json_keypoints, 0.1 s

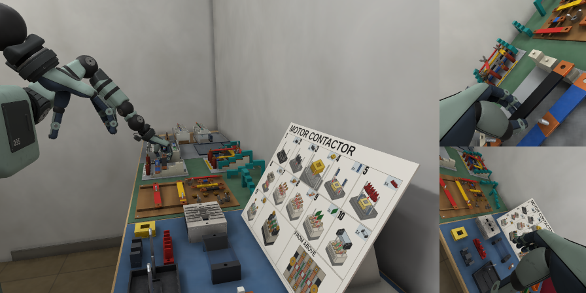R 369 -294 304, -1 0 -100, 95 30 -1, 81, tips 13 -10 103, 18 89 104, 3 90 105, -11 90 102. L 493 416 41, 5 -1 -100, -100 -2 -5, 14, tips 13 -25 104, 21 -52 105, 6 -52 105, -9 -36 47. Base. Camera 528 -876 394, 16 96 -23, 98 -17 -4
{"right": {"points": [369.2, -293.9, 424.1, 320.5, -308.8, 304.4, 416.5, -278.6, 303.9], "thumb": [12.5, -10.4, 103.3], "index": [17.8, 89.0, 104.3], "middle": [3.3, 89.6, 105.3], "ring": [-10.6, 89.9, 102.2]}, "left": {"points": [487.5, 417.3, 160.7, 475.8, 415.1, 40.0, 510.2, 416.0, 41.6], "thumb": [12.6, -24.8, 104.2], "index": [20.9, -51.9, 105.2], "middle": [5.9, -52.0, 105.2], "ring": [-9.1, -36.0, 46.9]}, "base": [0.0, 0.0, 0.000]}

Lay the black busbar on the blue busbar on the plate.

{"right": {"points": [369.0, -294.3, 424.1, 320.5, -309.1, 304.3, 416.4, -278.9, 303.9]}, "left": {"points": [487.5, 417.2, 157.4, 483.0, 415.3, 37.1, 503.0, 415.8, 38.0], "thumb": [14.7, -47.4, 95.6], "index": [19.2, -42.1, 102.0], "middle": [4.7, -40.1, 100.2], "ring": [-9.1, -36.0, 46.8]}, "base": [0.1, 0.0, 0.000]}
